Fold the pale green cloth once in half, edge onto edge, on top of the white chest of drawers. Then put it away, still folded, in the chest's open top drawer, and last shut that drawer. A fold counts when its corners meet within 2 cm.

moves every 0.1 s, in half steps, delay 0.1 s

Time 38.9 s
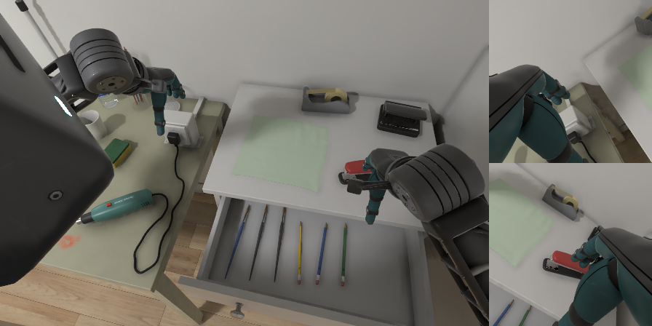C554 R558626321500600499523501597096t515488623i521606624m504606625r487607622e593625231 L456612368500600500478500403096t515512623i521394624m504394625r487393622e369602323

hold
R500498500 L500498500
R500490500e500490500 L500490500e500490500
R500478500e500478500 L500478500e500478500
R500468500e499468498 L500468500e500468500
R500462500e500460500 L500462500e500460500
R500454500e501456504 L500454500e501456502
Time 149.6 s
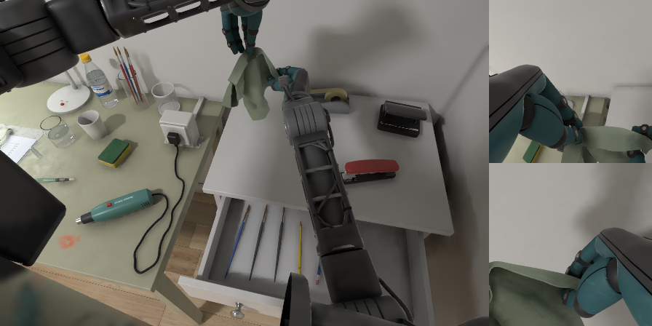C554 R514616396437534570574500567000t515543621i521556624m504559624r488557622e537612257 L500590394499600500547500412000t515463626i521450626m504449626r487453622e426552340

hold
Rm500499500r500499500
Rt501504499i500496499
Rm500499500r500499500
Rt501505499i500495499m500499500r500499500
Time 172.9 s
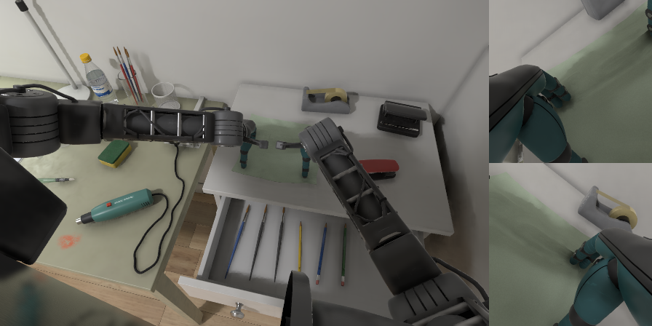C554 R539665371501600500522500598096t515487622i521603625m504608624r487602622e558604260 L497663380500600500479500402095t515507624i521398625m504397625r487398622e410581330

Rt500503502m500504500 Lt500503499i500498500
Rt500506503m499499501 L495510497t499497502m499498501
Rt500507502i500498500m499495501 Lt500495503m499503502
Rm499492502 Lt500496502m499506502
Rt500506502i500498500m499490502 Lm499508502
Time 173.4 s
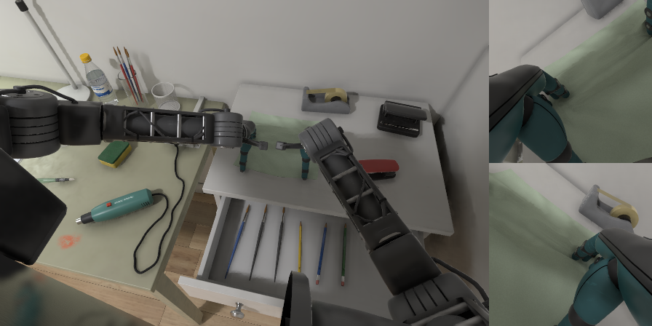C554 R539665371501600500522500598096t515484622i521608623m504619623r487607622e558604261 L497664380500600500479500402096t515514622i521393624m505383624r487394622e410581330

Rt500506502i500498501m500489502 Li500502500m499509502
Ri500498502m500488503 Lm499510502
Ri500499501m500488503 Li500501500m498511502
Rt499505502m500488503 Lm499512502
Rm500488502 Lm499512502
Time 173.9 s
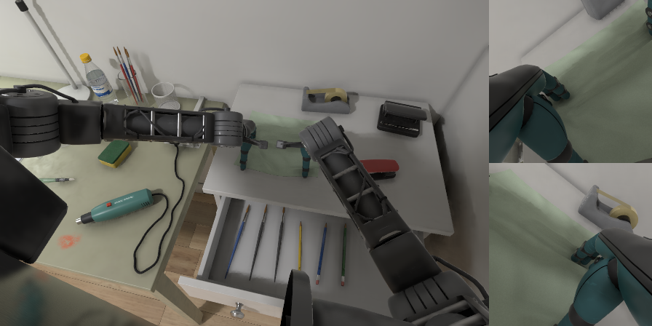C554 R539665371501600500522500598096t515488623i521606624m504612624r487607622e558604261 L497664380500600500478500402096t515512623i521395624m504387624r487394622e410581330

Rm500488502 Lm500512503
Li500499500m500512503
hold
Lm500511502
Rt501502500 Lm500510502
hold
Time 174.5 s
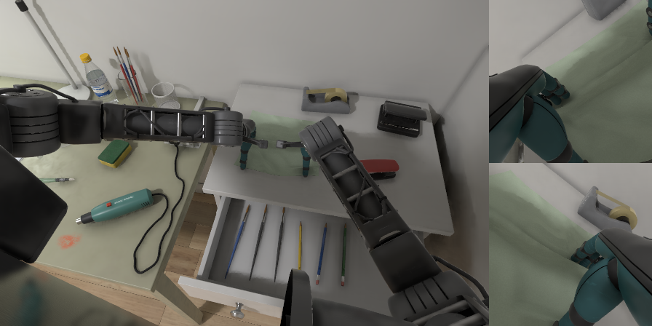C554 R539665372501600500522500598096t515490624i521606624m504605625r487607622e558604261 L497663380500600501479501402096t515512623i521394624m503394625r487394622e410581330

Rt501501500
Rm501494502
hold
Lm501508502
Rm500495502
Lm501507502
hold
Rm501496501
Rt501500500
Lm501507502
Rt501500499 Lm501506502
Rt501501500m500496501
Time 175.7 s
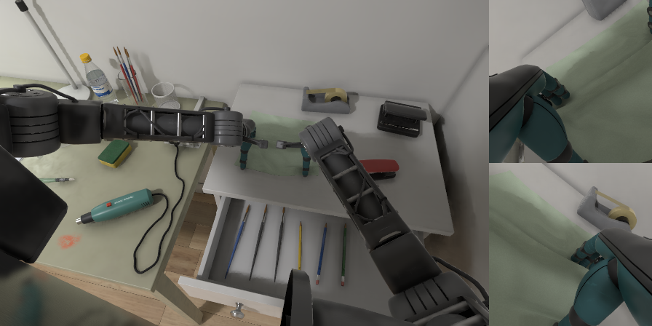C554 R539665372501600500522499597096t516491623i521606624m504605626r487607622e558604261 L497663381500600501479501402096t515512623i521394624m504394625r487394622e410581330

Rm500497501
Rt500500501
Rt500499500
hold
Rt499500499
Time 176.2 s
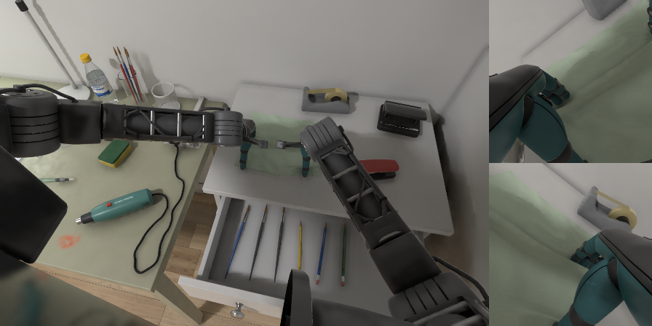C554 R539665371501600500522500597096t516490624i521606624m504606625r487607622e558604261 L497663380500600501479501402096t515512623i521394624m504394626r487394622e410581330

hold
Rm501497501 Lm500506501
hold
Rt500498501m501497501
hold
Rt500498500m500498502 Lm501506502
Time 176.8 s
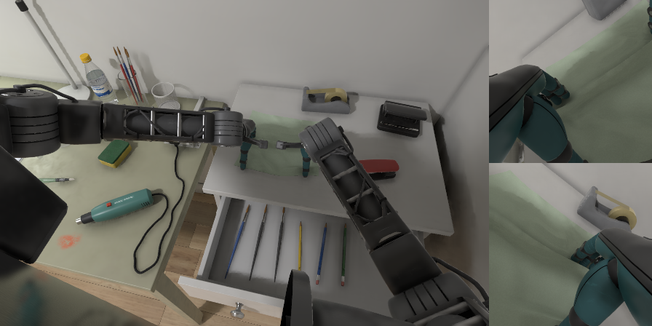C554 R539665371501600500522499597096t515489623i521606624m504606625r487607622e558604260 L497663380500600501479501402096t515512623i521394624m504394625r487394622e410581330

hold
hold
hold
Rm501498501
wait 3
Rm501498500
Rt501500500
hold
hold
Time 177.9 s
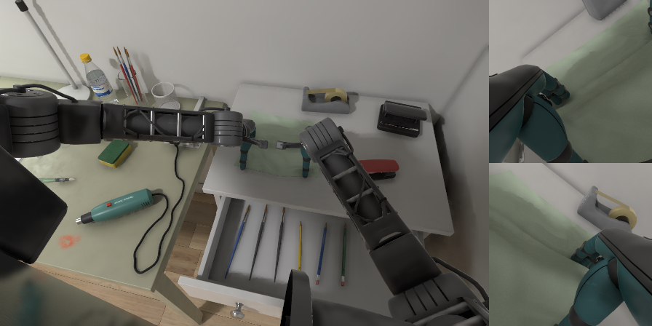C554 R539665371501600500522500597096t515488623i521606624m504606625r487607622e558604260 L497663380500600501479501402096t515512623i521394624m504393625r487394622e410581330

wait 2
Lm500506501
Rt500501500m500498502
hold
Rt500502500
hold
Lm500507502
Rt500502500
Rt501503500
hold
Rt500501501
Rt500498501
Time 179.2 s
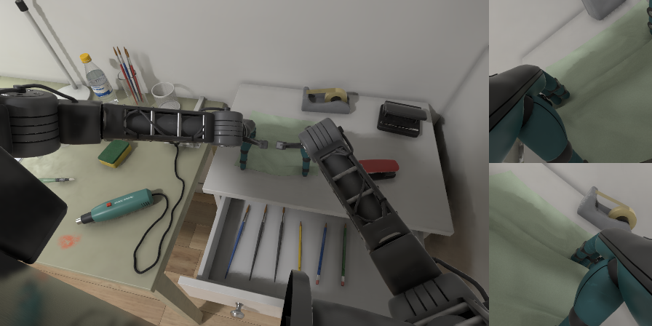C554 R539665371501600501522499597096t516492623i521606624m504606625r487607622e558604260 L497663380500600501479501402096t515512623i521394624m504393625r487394622e410581330

Rt499497501 Lm501508502
Rt499496499
hold
Rt500498499
Rt500500501
hold
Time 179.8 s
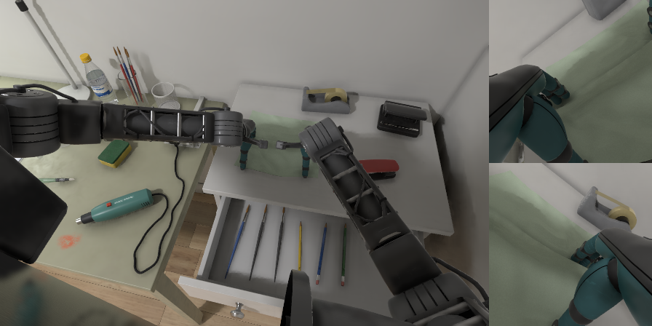C554 R539665371501600501522499597096t515487622i521606624m504606626r487607622e558604260 L497663380500600501479501402096t515512623i521394624m504393625r487394622e410581330

Rm501499500 Lm500508502
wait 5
Rt500501500m500498502
Lm500509502
hold
hold
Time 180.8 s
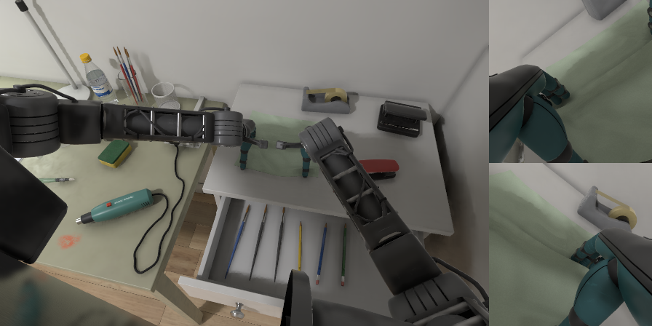C554 R539665371501600501522499597096t515488623i521606624m504606625r487607622e558604260 L497663380500600501479501402096t515512623i521394624m504394625r487394622e410581330

hold
Rt500499500
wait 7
Rt500501500
Rm501499501 Lm501509502
hold
hold
Rt500501500
Rt500502500
Lm500508502
Rt500501501
Rt500498501
hold
Rt500498500
hold
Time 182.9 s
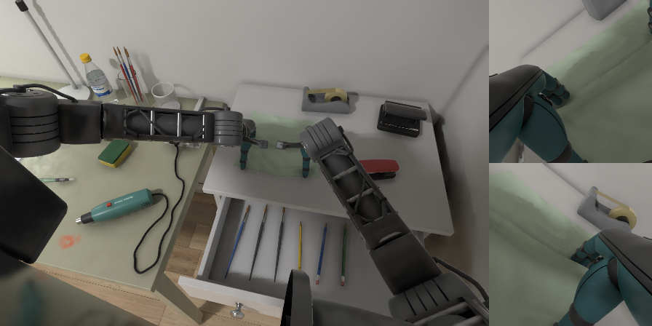C554 R539665371501600500522499597096t515488623i521606624m504606625r487607622e558604260 L497663380500600501479501402096t515512623i521394624m504394625r487394622e410581330

hold
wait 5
Rt501501500
Rm500499500
Lm500508501
hold
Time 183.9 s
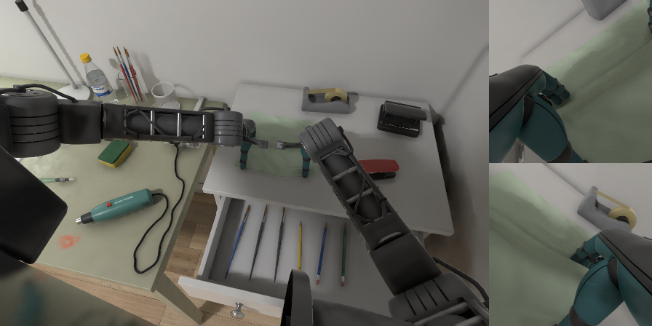C554 R539665371501600501522499597096t515488623i521606624m504606625r487607622e558604260 L497663380500600501479501402096t515512623i521394624m504394625r487394622e410581330

Rt500501500
Rt500502500
Rm500498502
Rt500503501 Lm500506502
Rt500503501
Rt500501501
Rm501498501 Lm501506502
hold
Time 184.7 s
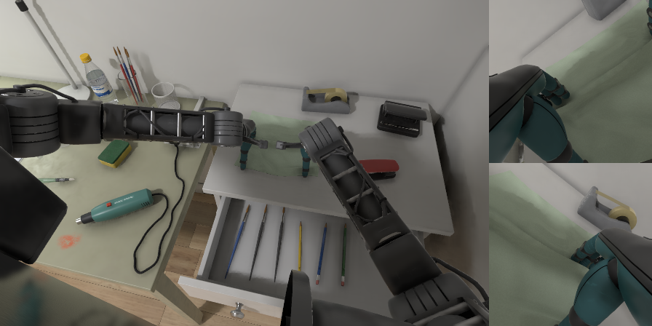C554 R539665371501600500522499597096t515490623i521606624m504607625r487607622e558604260 L497663380500600501479501402096t515512623i521394624m504394625r487394622e410581330

hold
Rt500500499
Lm500505501
hold
Rt500501500
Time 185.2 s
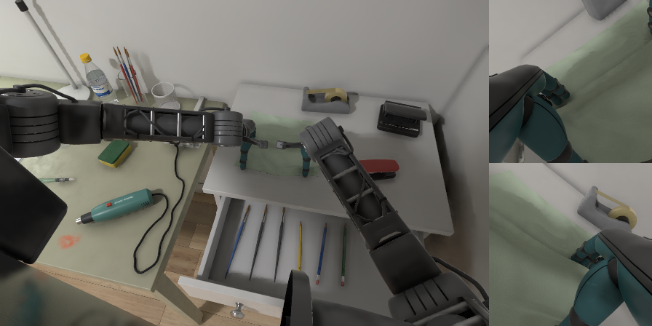C554 R539665371501600500522499597096t515490623i521606624m504606625r487607622e558604261 L497663380500600501479501402096t515512623i521394624m504394625r487394622e410581330

Rt500499501
hold
Rt500498500
hold
Lm500505502
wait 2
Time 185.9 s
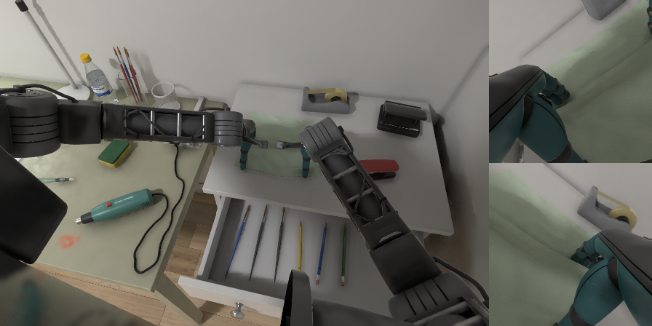C554 R539665371501600500522499597096t515488623i521606624m504606625r487607622e558604260 L497663380500600501479501402096t515512623i521394624m504394626r487394622e410581330

Lm501505502
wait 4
Lm500504501
hold
hold
Rt500501500
hold
hold
Rt501502500m500498502
hold
hold
hold
Rt499498500
hold
hold
Rm501499500
hold
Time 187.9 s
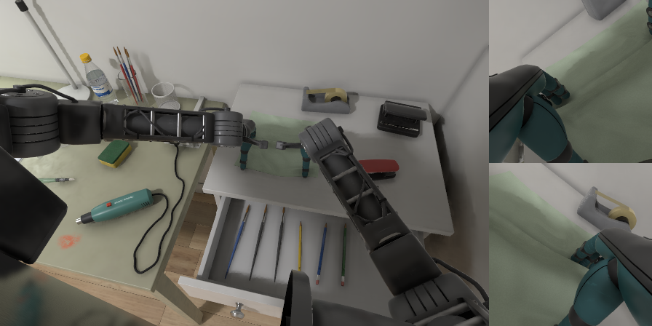C554 R539665371501600501522499597096t515488623i521606624m504607625r487607622e558604260 L497663380500600501479501402096t515512623i521394624m504394625r487394622e410581330

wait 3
Rm500498501
hold
hold
Rt500501500
hold
Rt500502500
hold
Rt501502500m501498502
R498508492t501502500 L496506493
R498492492t501503501 L496490493
R498476494t500499501 L496472495
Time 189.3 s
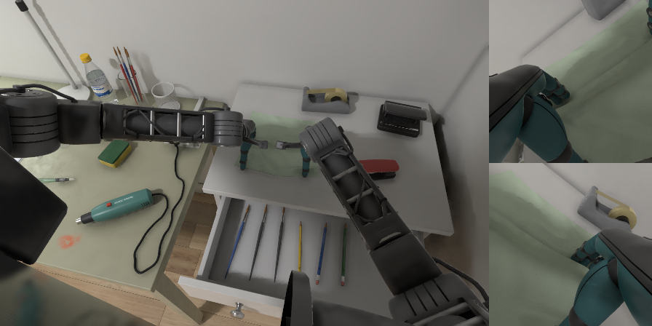C554 R539664371501600500522500597096t516491623i521606624m504607626r487607622e558604260 L497663380500600500479500402096t515512623i521394624m504394626r487394622e410581330

R500462500t499497500m500498500 L498462501m500501500
R502458501t499500501i500497501m499498499r500497500 L499460502t500497501i500503501m500500499r500503500
R503462495 L497464497
R504466486t500505501i500495501m500497499r500496500 L493466492t500494501i500506501m500503499r500504500
R506464479t500503501m500502500r500496500 L488466487t500493502i500505502m500499500r500503500e474482512
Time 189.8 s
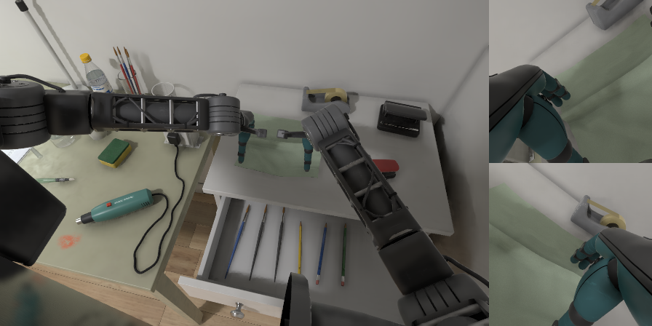C554 R539655370500600498522502597096t515490624i521603625m504603626r487604622e561603260 L496653379500600498479498402096t515510624i521396625m504398626r487397622e406578333

R509464472t500505501i500495501m500499500r500494500 L482464480t499497501i500504501m500502500r500501500
R509464466t500501500i500498500m500498500r500498500 L477466478t499498500r500505500
R510466464500500500500t500504500i500495500m500490500r500496500e529488471 L478468475t500494501i500504500m500503500r500506500
R512468463m500496500r500496500 L478470475t500498499i500500498m500505500r500504500
R511470466t500504500i500496500m500496500 L479472477t500493499i500502498m500510500r500504500
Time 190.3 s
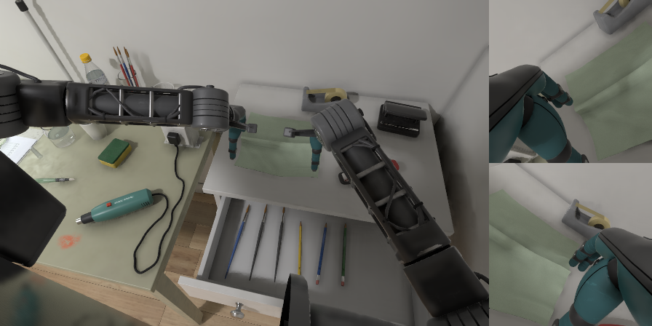C554 R542644360500600499522501597084t515497625i521595626m504596626r487596622e569600252 L490643372500600498479498402083t515501625i521406627m504401625r488404622e396573335

R507476469t500504500i500496500m500496500r500496500 L479478479t500499499i500503498m500505500r500504500
R509480474500500500500t500509500i500496500m500490500r500496500 L482482482t500497500i500507499m500505500
R507486481t500503500i500496500m500496500r500496500 L488488487502500499500t500496500i500504500m500505500r500504500
R503492489t500503500i500496500m500495500r500496500 L493494492i500503500r500504500
Rt500499500i500501500m500500499r500496500 L497498497t500496500r500504500
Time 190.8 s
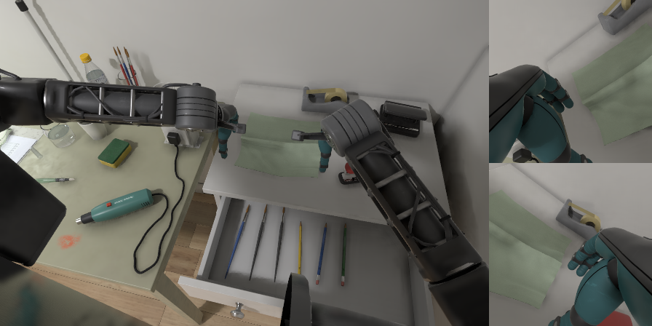C554 R544639354500600499522501597071t515504625i521589626m504589626r487590622e573599247 L486639368500600499479499402069t515496625i521412626m504412625r488409622e390572335

Rt500504500i500499500m500498499 Li500502500r500503500
Rt500500499i500501500 Li500501500m500501500
Rt500503500i500497500m500498500r500495500 Lt500497500i500502500r500506500
Rt500501500i500498500m500498501r500498500 Lt500499500m500502500r500502500
Rt500512500i500489500m500488501r500488500 Lt500489500i500511500m500512500r500511500
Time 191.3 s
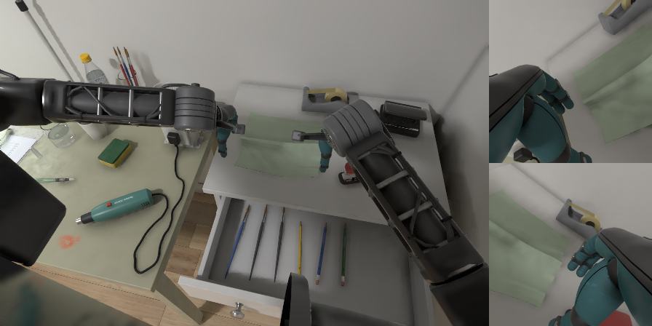C554 R544639354500600498522501597067t515506624i521588626m504587625r487585622e573599247 L486639368500600499479499402064t515493625i521414626m504413625r488415622e390572335

Ri500489500m500488500 Lt500489500i500511500r500505500
Rt500510500i500489500m500495500r500495500 Lt500490500i500505500m500505500r500505500
Rt500503500m500497500r500498500 Lt500497500i500503500m500504500r500504500
Rt500503500m500498500r500499500 Lt500501500m500502500
Rt500503499i500497499m500497499 Lt500495499i500506499m500504499
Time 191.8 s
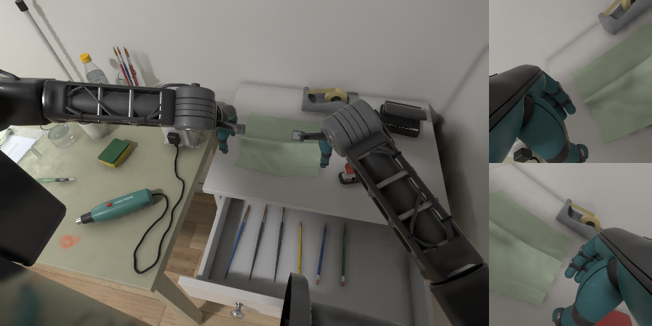C554 R544639354500600498522501597042t515518625i521574626m504576626r487576622e573599247 L486639368500600499479499402043t515482625i520425626m504425626r488424622e390572335

Rt500501500i501500500m500499500 Lt500498500i500502500m500501500
Ri500501500 Lt500499500i501500500
hold
Li500499500
hold
Rt500503500i500499500m500499500r500498500 Lt500498500i500501500m500501500r500502500
Rt500507499i500496499m500497499 Lt500493499i500504499m500502499
Rt500502500i500499500m500499500 Lt500498500i500501500m500501500
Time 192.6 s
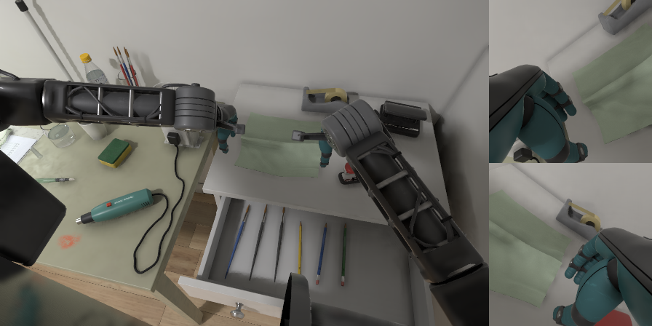C554 R544639354500600498522501597039t515520625i521574625m504574626r488574622e573599247 L486639368500600499479499402038t515480624i521427625m504426626r488426622e390572335

Ri500499500m500499500 Lm500501500
R500504506 L504504505
R500514521 L511512517
R500526542502498499500 L520524534500502500500
R499542567 L533540555e549506502
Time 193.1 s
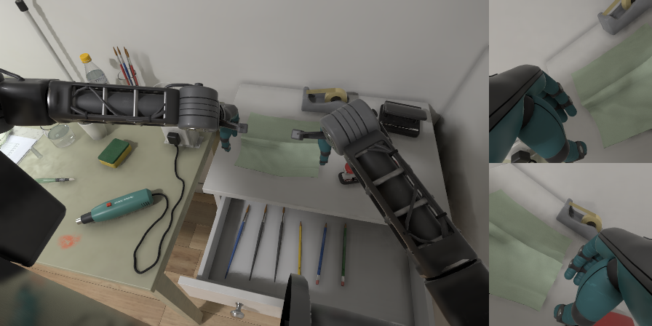C554 R544641357500600499522501597036t515522624i521572625m504573625r488573622e572599248 L487640371500600499478499402036t515478624i521427625m504428625r488427622e392573335

R499552582502498501500 L541550567e565508500
R499558588502496501500 L544554572e574512495
R500558579 L540556563502500499500e576514490
R499550561502498499500 L529548548
R499538540502498499500 L518538532
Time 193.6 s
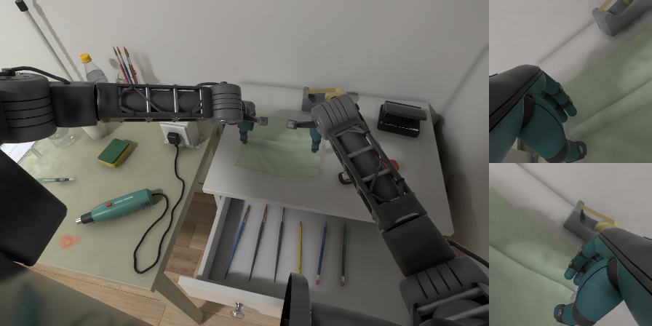C554 R544656378500600499520501598036t515522624i521572625m504573625r488573622e562601265 L498654388499600499478499402036t515478624i521427625m504428625r488427622e409575334

R499528517 L508528514
R499520504 L503520503
R500516500 L500516500
R500516500 L500516500
R500516500 L500516500
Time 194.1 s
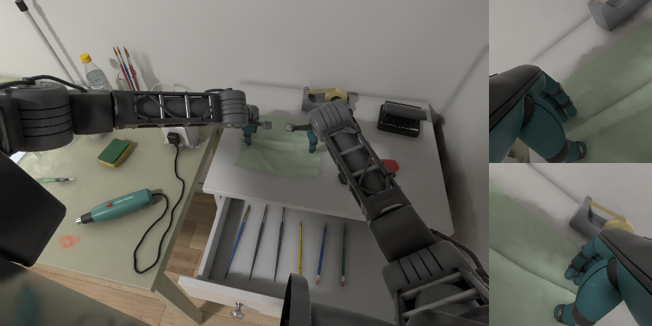C554 R544663382500600500519500598036t515522624i521572625m504573625r488573622e558601270 L499661391500600500478500402036t515478624i521427625m504428625r488427622e417578331

R500516500 L499516498
R500514500 L498514499
R500512500 L500512500
Rt500501500
Lm499499500
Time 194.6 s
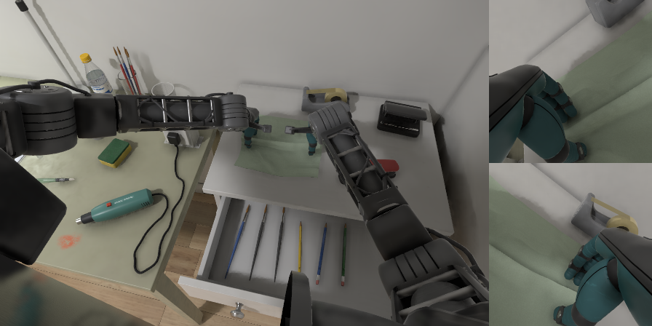C554 R544664382500600500519500598038t515519625i521572625m504572625r488573622e557601270 L500663391500600500478500402037t514480624i521428625m504428625r488427622e418579330

Rt500503500
hold
Rt500506500i500496500m500495500r500494500 Lt501494500i500504500m500504500r500506500
hold
Ri500496500m500495500r500494500 Li500504500m500504500r500506500
Rt500506500i500496500m500495500r500494500 Lt501494500i500504500m500504500r500506500
Ri500496500m500495500r500494500 Li500504500m500504500r500506500
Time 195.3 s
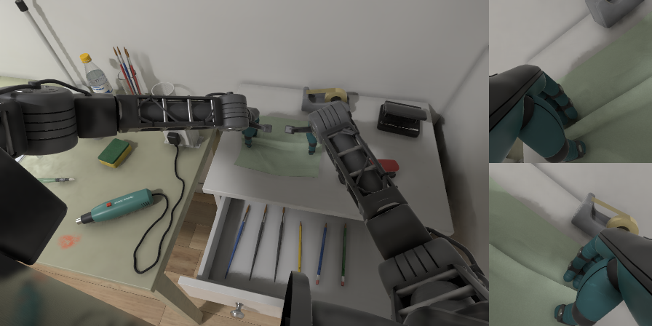C554 R544664382500600500519500598030t514522625i521567625m504566625r488566622e557601271 L500663391500600500478500403028t514476625i521432625m504433625r488434622e418579330

R500514494t501506500i500496500m500495500r500494500 Lt501494499i500504500m500504500r500506499
Rt501507499i500496500m500495500r500494500 Lt501493499i500504500m500504500r500506499
Rt501502499i500496500m500495500r500494500 Li500504500m500504500r500506500
Ri500495500m500495500r500494500 Lt500496500i500504500m500504500
Ri500495500m500495500r500494500 Lt500497500i500504500m500504500r500505500
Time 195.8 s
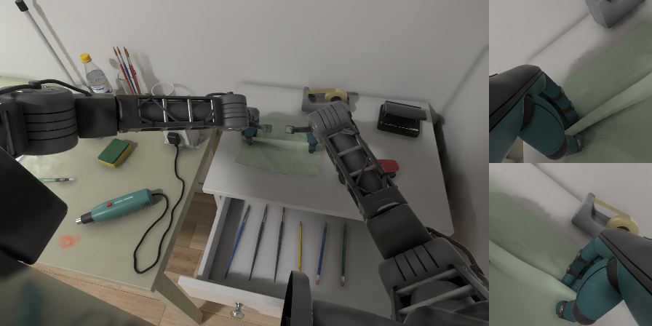C554 R544664382500600500519500598019t515526624i521561625m504558625r487556622e557601271 L500663392500600500478500402015t515469624i521439625m504439625r488444622e418579330

R500512492i500495500m500496500r500494500 Lt500497500i500504500m500504500r500505500
Ri500495500m500496500r500494499 Lt500496500i500504500m500504500r500505500
Ri500495500m500496500r500494499 Lt500496500i500504500m500504500r500505500
Ri500495500m500496500 Lt500496500i500504500m500504500r500505500
Ri500495500m500496501 Lt500495500i500504500m500504500
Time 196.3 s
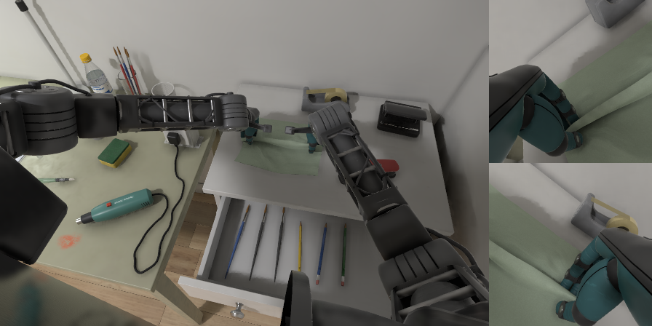C554 R544665382500600500519500598011t515526624i521553625m504551625r487547621e557601270 L500663391500600500478500403005t515466624i521445625m504446625r488451622e418579330

Ri500495500m500496501 Lt500495500i500504500m500504500
Rt500502500m500501500 Lt501494500i501504500m500504500
Rt501509499i500496498m500500499 Lt501493500i500504500m500505500
Rt501514498i500495498m500499499 Lt501497499i500505499m500505500
Rt501516497i500494498m500497499 Lt501493498i500503499m500502499
